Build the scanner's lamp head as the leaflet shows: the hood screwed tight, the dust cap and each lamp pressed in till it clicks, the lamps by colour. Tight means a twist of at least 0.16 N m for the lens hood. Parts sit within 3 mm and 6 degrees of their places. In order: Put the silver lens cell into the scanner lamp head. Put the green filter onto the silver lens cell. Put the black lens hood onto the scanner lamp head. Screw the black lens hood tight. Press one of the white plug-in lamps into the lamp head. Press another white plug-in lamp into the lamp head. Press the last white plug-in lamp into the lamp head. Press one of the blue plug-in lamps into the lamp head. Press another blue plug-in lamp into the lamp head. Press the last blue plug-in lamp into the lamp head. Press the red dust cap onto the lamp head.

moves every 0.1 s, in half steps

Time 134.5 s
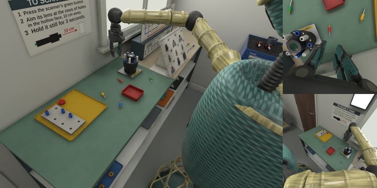C541 R470633497500600500407500463030e589576518

R452508399500514500500
R452508402498514501500
R453508403498516501500
R454506401500516500500e430496472
R454508401500514500500
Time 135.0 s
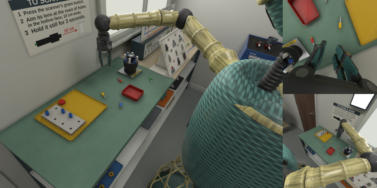C541 R459635473500600500403500475030e570573512

R452508399498514501500
R454508401498514501500
R454508401500514500500
R452508402500516500500e426500455
R452508402500516503500
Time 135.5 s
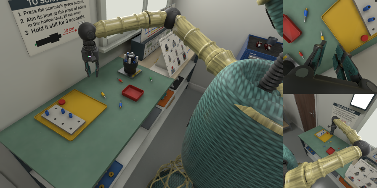C541 R444637443501600500400501490030e550572501

R454510401500514503500
R455508402500514500500
R454508401500514500500
R452510402500516503500
R456524407500516503500e434516440
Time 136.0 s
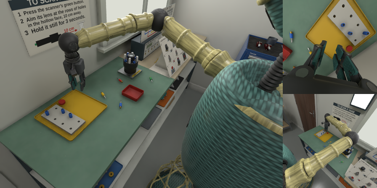C541 R432640416501600500400501505030e530571484

R460540414498514501500e440526443
R469562435498514501500
R481574459501514502500
R492570481501512502500
R498560494498508501500
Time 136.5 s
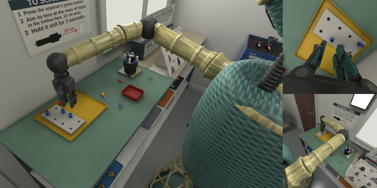C541 R424656401501600501402501518030e518578473

R500540500498504501500
R501524502
R501510502
R500504500
hold
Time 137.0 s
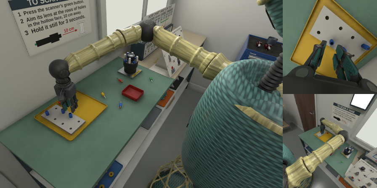C541 R424662401500600500402500519030e517582473

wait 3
R501500502
hold
R501500502
hold
hold
